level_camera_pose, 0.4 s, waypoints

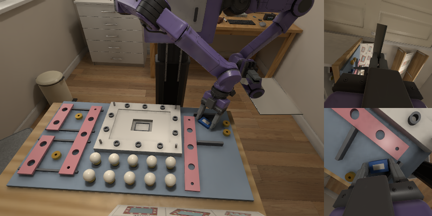R 201 542 484, -23 95 -21, -68 0 73, 61. L 436 439 642, 6 -9 -99, 0 -100 9, 8. Base. Camera 1398, 2 70 72, 100 -3 0
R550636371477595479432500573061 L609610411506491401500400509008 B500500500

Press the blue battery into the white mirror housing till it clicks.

R550636371477595478432500573045 L609610410505490401500400510000
